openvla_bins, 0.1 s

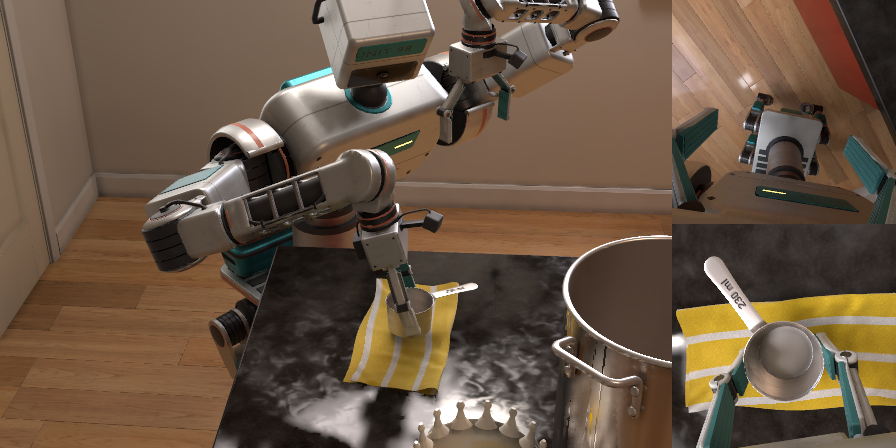R 125 144 1783, 31 83 46, -7 50 -86, 76. L 271 -183 2082, 3 86 50, -78 33 -52, 144. Camera 1072, -3 -86 -50

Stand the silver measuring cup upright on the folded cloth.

128 129 129 128 128 128 131 128 128 128 128 128 128 255
